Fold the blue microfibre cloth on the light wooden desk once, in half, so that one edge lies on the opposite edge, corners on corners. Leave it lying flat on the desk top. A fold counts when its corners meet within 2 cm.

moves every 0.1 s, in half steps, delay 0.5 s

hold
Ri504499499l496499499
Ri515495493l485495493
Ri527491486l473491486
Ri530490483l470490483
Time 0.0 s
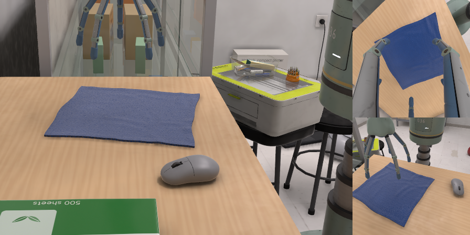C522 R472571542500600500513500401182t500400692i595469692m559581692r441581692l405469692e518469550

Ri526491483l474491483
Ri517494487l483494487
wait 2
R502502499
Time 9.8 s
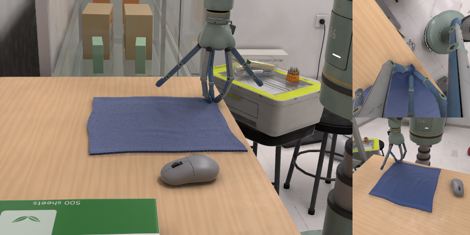C522 R528609565500600500512500401012t500490691i637456667m507509691r491513691l363456667e531477564

R502504501t500505498m497496498r503496498
Rt500511495i499500500m494492496r506492496l501500500
Rt500517493i495502505m492489494r509488495l505502505
R500502500t500519492i491503508m491487493r509487494l509503508
Rt500518492i491503507l509503507
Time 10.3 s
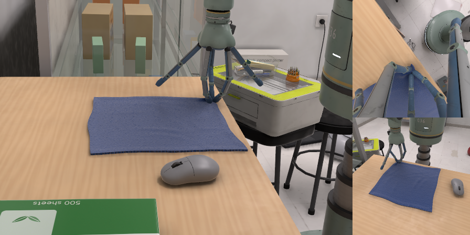C522 R528608565500600500512500401008t500493693i637456667m505507693r492511693l363456667e531477564

Ri491503507l509503507
Ri493502505l507502505
Ri493502505l507502505
Ri494502504
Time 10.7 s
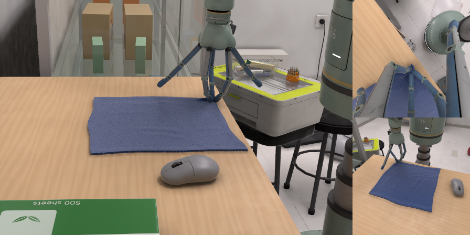C522 R528609565500600501512501401005t500493692i632457671m505507692r494508691l368457671e531477564

R496496501500502500500l504501503
R488484499498506499500i498501501
R476468497498510499500i497501501l499500499
R463450498500514500500i497501502l498499498
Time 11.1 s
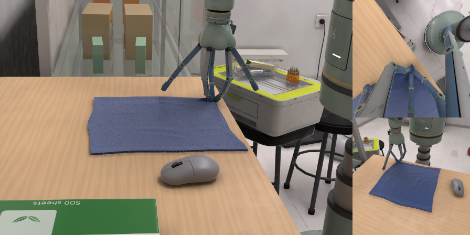C522 R528608565500600501512501401004t500494692i622460679m505507692r494508691l378460679e531477563

R453438497500518500500i495502503
R447432496498522499500i495502503
R435430496500526500500i498501501l494498496
R429434495500528500500i498500500
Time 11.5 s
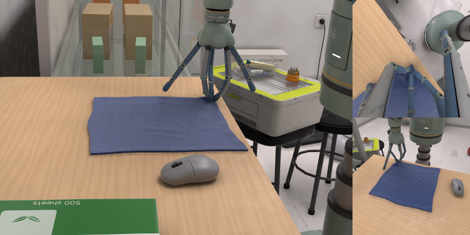C522 R527607565500600500511500401003t500494692i616462683m505507692r495507691l383462683e531476563

R427444494498528499500i498501500
R419454494498530499500i497501501
R412472494500532500500i495502502
R409498491500532500500i495502502
